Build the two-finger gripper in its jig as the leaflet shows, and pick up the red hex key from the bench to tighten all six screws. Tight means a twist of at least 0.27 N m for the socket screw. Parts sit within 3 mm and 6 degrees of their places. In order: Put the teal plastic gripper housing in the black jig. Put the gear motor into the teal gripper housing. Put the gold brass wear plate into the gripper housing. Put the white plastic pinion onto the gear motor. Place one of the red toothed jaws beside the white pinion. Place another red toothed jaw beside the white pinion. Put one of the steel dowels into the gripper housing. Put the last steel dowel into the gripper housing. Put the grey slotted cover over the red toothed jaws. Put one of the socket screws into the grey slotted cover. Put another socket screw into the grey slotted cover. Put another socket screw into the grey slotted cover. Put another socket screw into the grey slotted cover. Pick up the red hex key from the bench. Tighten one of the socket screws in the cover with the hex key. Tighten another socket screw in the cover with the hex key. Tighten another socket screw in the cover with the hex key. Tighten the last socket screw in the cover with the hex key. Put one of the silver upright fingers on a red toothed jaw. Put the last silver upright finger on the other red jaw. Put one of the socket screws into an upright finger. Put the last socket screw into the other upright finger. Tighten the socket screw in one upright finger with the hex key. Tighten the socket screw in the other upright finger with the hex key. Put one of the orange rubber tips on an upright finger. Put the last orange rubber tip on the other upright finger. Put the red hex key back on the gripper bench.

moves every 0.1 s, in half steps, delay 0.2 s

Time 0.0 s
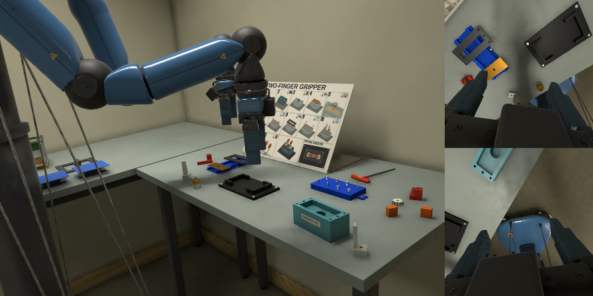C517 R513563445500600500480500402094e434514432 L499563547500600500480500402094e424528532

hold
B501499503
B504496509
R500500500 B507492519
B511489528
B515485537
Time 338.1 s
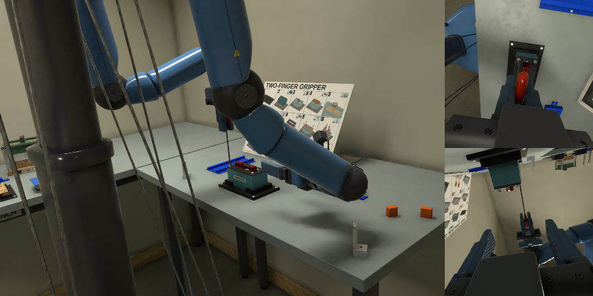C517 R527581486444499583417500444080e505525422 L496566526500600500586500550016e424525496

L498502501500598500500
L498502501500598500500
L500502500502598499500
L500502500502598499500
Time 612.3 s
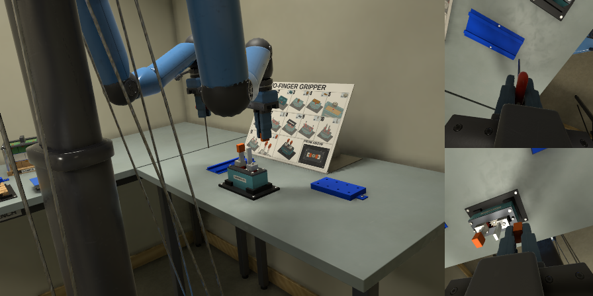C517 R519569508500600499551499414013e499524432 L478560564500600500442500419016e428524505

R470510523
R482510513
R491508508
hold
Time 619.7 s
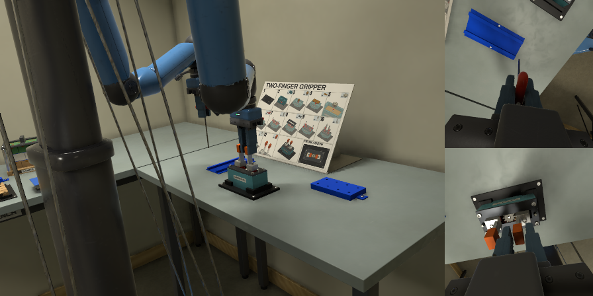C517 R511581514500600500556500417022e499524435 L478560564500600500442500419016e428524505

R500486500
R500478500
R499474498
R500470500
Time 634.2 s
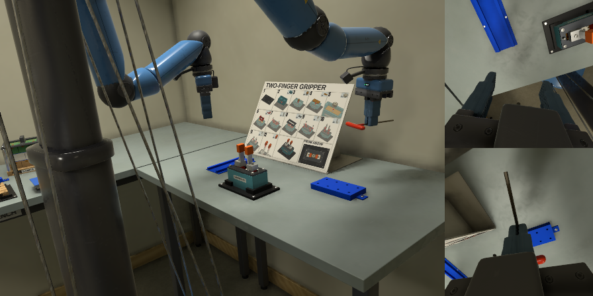C517 R602569517497600501542503409003e545497464 L481558553500600500510500401070e426524501

hold
hold
hold
R500502500 L497502500
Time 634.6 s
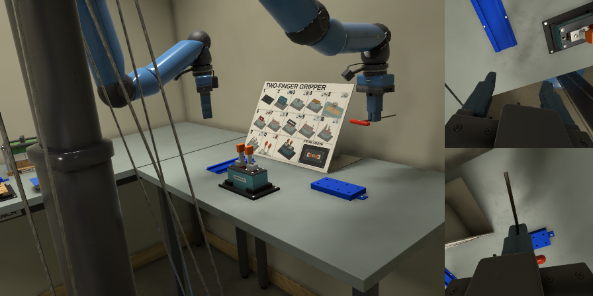C517 R604568518499600500544500410003e546495465 L481558553500600500510500401070e426524501

R500512500e499514498 L497512500e499512498
R500524500e497530500 L500526500e499528498
R498538501e497542500 L500538500e500538500
R501546502e500542500 L500546500e499542498
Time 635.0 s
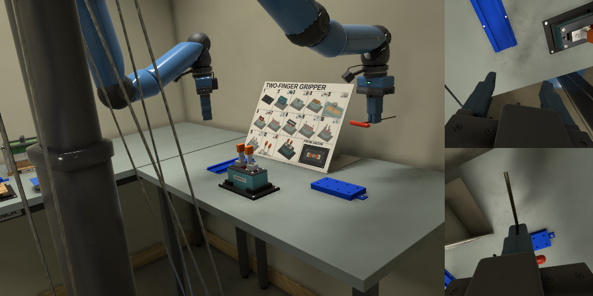C517 R604571518499600500544500410003e546498465 L481562553500600500510500401070e426527501

R500554500e501542502 L500554500e497544497
R500548500e500542500 L500548500e497542497
R500542500e499542498 L500544500e499542498
R500540500e499544498 L500540500e499542498
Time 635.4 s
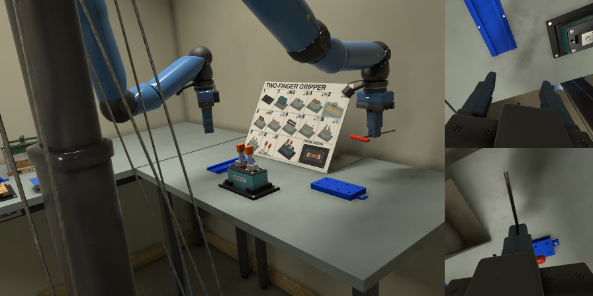C517 R604582518499600500544500410003e546508465 L481573553500600500510500401070e425537500

R500542500e499544498 L500542500e499542498
R500542500e499544498 L500542500e499542498
R500542500e499544498 L500542500e499542498
R500540500e499544498 L500540500e499542498
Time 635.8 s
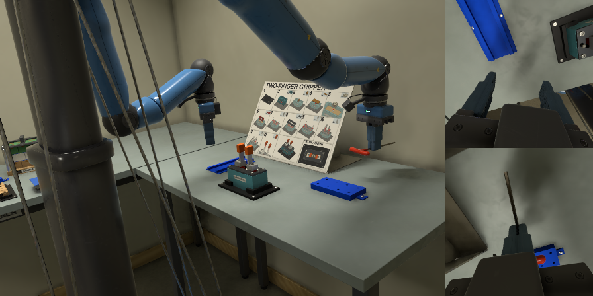C517 R604590518499600500544500410003e546515465 L481581553500600500510500401070e425544500

R499540498e499544498 L500540500e499542498
R499536498e497544500 L500536500e500540500
R500528500e496544498 L499528498e501540502
R500514500e497528500 L500514500e501526502
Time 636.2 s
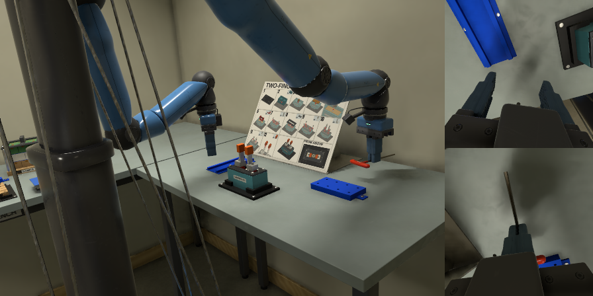C517 R604601518499600500544500410003e546527465 L481591553500600500510500401070e426556500

hold
hold
hold
hold
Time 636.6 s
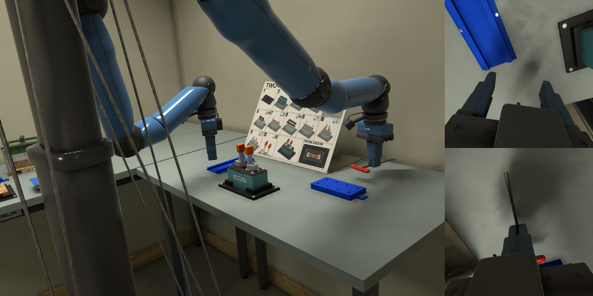C517 R604602518499600500544500410003e546531465 L481593553500600500510500401070e426560501

hold
R500504500
R500508500
R500512500
R500514500
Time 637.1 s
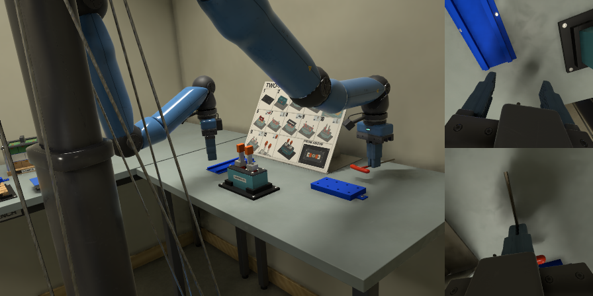C517 R604603518499600500544500410003e546530465 L481593553500600500510500401070e426559501

R500516500
R500518500
R499516498
R500512500
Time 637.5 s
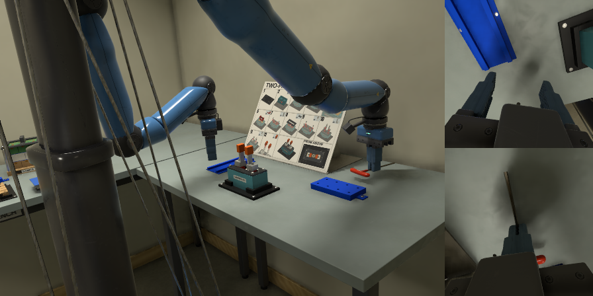C517 R604606518499600500544500410003e547529466 L481593553500600500510500401070e426559501

R500508500
R500506500
hold
R500500500
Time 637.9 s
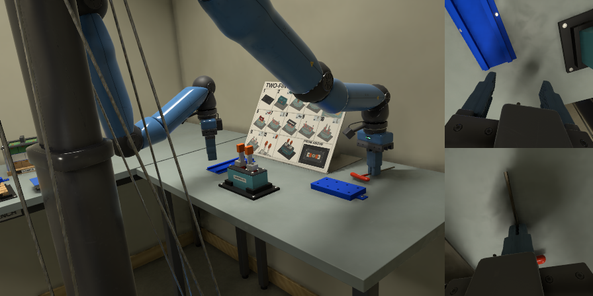C517 R604609518499600500544500410003e548528466 L481593553500600500510500401070e426559501

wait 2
R498502501
hold
R500502500
hold
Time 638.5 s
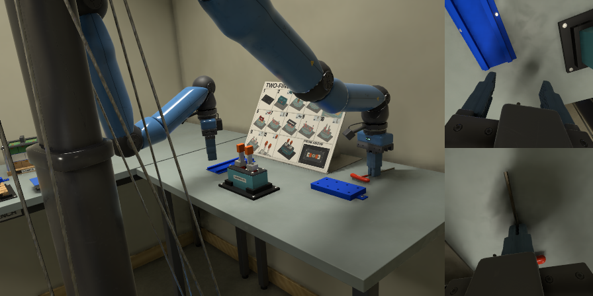C517 R604610518499600500544500410003e548527467 L481593553500600500510500401070e426559501

hold
R499500498
hold
hold
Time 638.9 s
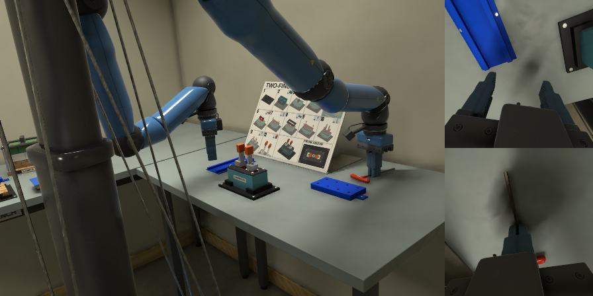C517 R604610518499600500544500410003e548527467 L481593553500600500510500401070e426559501

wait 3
R498498501
hold
hold
R500500500
hold
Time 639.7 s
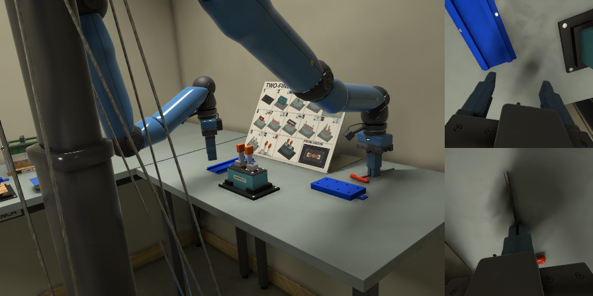C517 R604610518499600500544500410003e548527467 L481593553500600500510500401070e426559501

R500500500500500500519
hold
hold
hold
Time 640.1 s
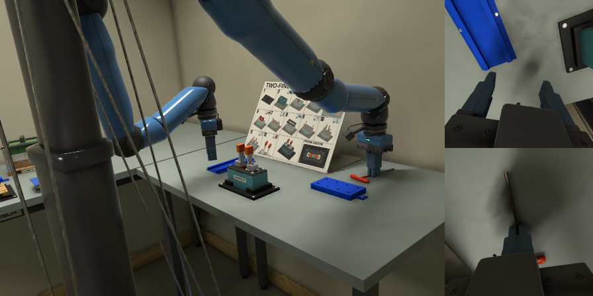C517 R604611519499600500544500410004e548527467 L481593553500600500510500401070e426559501

hold
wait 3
R499494498500500500505
R499486498500500500507
R499478498
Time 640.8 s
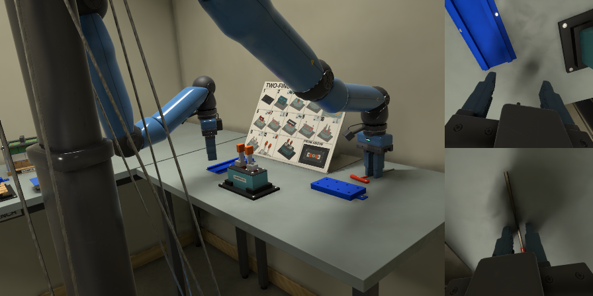C517 R604610518499600500544500410022e548527467 L481593553500600500510500401070e426559501

R497474497502500499515
R490470491
R483466483500500500511
R473466471
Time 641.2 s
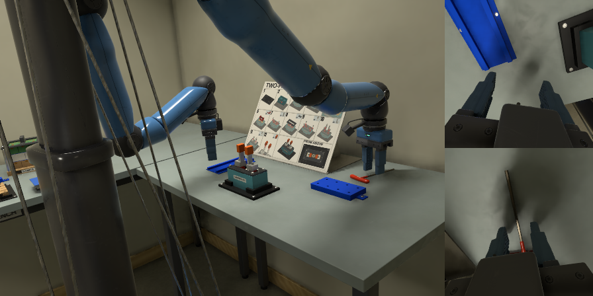C517 R603605518500600500544501410037e544533463 L481593553500600500510500401070e426559501

R464468460498500501511
R455472452
R449474449500500500507
R453478450
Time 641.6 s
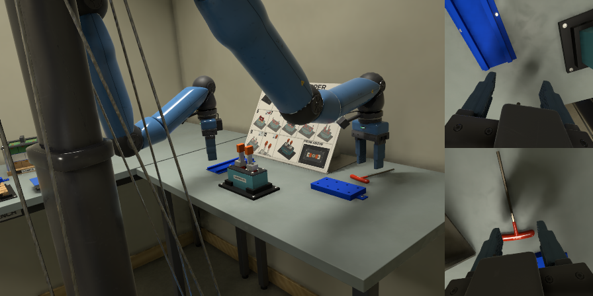C517 R598599512500600500544500410059e539540458 L481593553500600500510500401070e426559501

R461480457498500501504
R472486469
R481492480
R488496489
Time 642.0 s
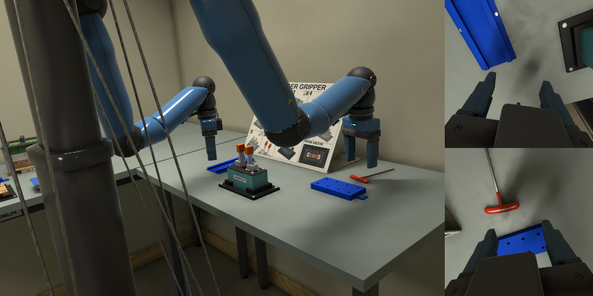C517 R588593502500600501544501410070e529549449 L481593553500600500510500401070e426559501

hold
hold
hold
R500496500 L499496498
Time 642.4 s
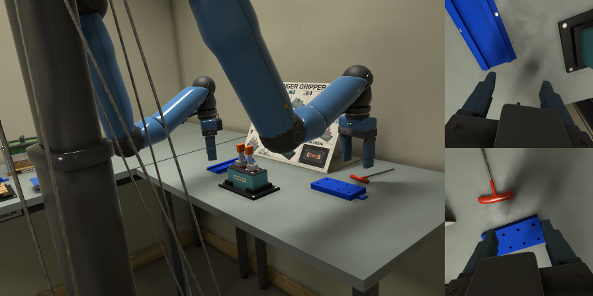C517 R585592499500600500544500410070e527551446 L481593553500600500510500401070e426559501

R500486500e500486500 L499486498e499486498
R500472500e500470500 L500472500e499470498
R500458500e500460500 L500458500e500460500
R499448498e501458502 L500448500e501460502
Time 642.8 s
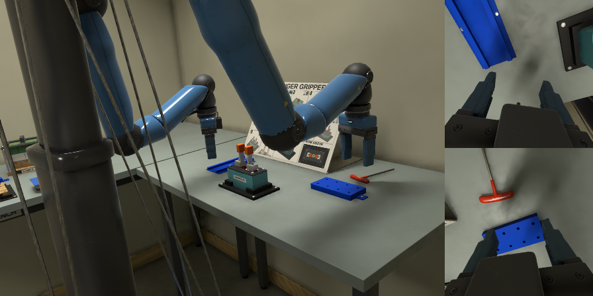C517 R585589499499600500544500410070e527547447 L481590553500600500510500401070e426556501

R500450500e501458502 L500450500e501460502
R500458500e500460500 L500458500e499460498
R500460500e500460500 L500460500500500500500e499460498
R500460500e500460500 L500460500e499460498
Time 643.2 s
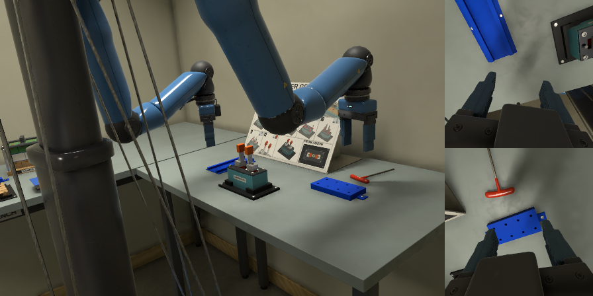C517 R585578499499600500544500410070e527538447 L481579553500600500510500401070e426547501

R500462500e500460500 L499462498e499460498
R500460500e500460500 L499460498e499460498
R500460500e500460500 L500460500e500460500
R500460500e499460498 L500460500e500460500
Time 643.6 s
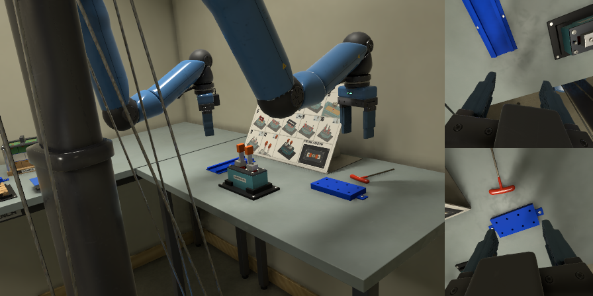C517 R585569499499600500544500410070e527529447 L481570553500600500510500401070e426538501

R500466500e499460498 L500466500e497460497
R500478500e497468497 L500480500e496466495
L500492500
R499500498
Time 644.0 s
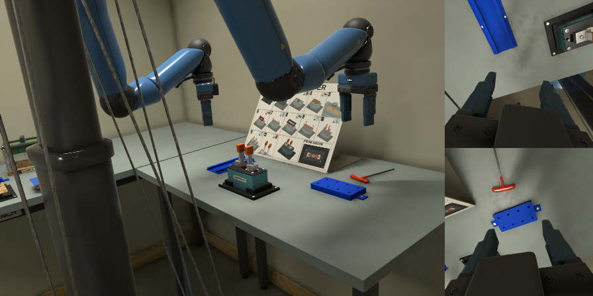C517 R585562499499600500544500410070e527521447 L481563553500600500510500401070e426530501

hold
hold
hold
hold
